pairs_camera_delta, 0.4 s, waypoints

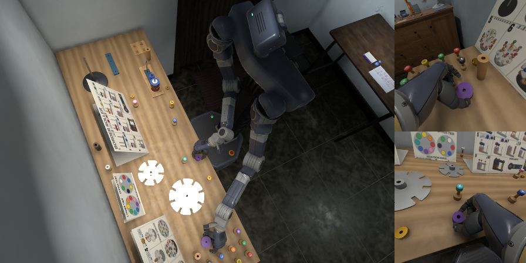R 7 152 1424, -16 70 69, -99 -15 -8, 16, tips 15 25 124, 15 68 125, 7 44 65, -10 41 58, -21 41 52. L 56 572 1245, -50 45 74, -40 -88 27, 43, tips 15 -7 124, 16 -86 125, 6 -43 74, -10 -40 66, -21 -39 59. Base. Camera 1393, 13 -35 -93

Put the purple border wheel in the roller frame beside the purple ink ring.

R: position x=-1 y=-10 z=-10 grip=-15 thumb thumb_x=+1 thumb_y=+6 thumb_z=-1 index index_x=+1 index_y=-6 index_z=-1 middle middle_x=+0 middle_y=+1 middle_z=-1 ring ring_x=-1 ring_y=+1 ring_z=-1 little little_x=+0 little_y=+0 little_z=+0 | L: position x=+2 y=-3 z=-7 grip=+1 thumb thumb_x=+0 thumb_y=-1 thumb_z=+0 index index_x=+0 index_y=+0 index_z=+0 middle middle_x=+0 middle_y=+0 middle_z=+0 little little_x=+0 little_y=+0 little_z=+0 | base forward=+0 left=+0 turn_left=+0.0
